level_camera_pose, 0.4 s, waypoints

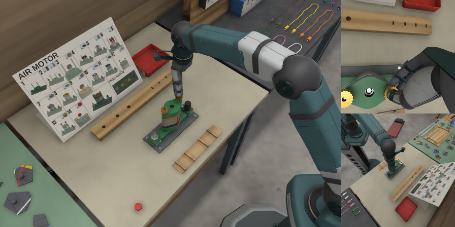R 27 795 647, 5 80 -60, -6 60 79, 6, tips 15 39 123, 21 60 124, 4 60 124. Base. Camera 964, 0 82 58, 100 0 0
R507699412505580440494560579006t500500500i500500500m500500500 B500500500

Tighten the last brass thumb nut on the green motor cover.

R509699411454580461561560551003t501503499i500499500
